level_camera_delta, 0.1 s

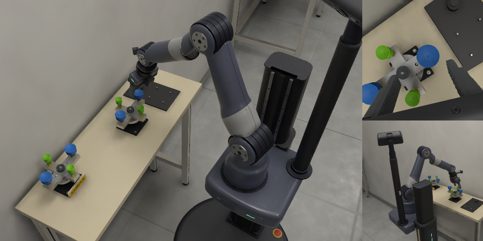R -165 1030 1103, -25 94 24, 69 0 72, 71. Base. Camera 2062, 0 74 67, 100 0 0

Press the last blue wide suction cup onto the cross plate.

R518492456498495498535 B500500500
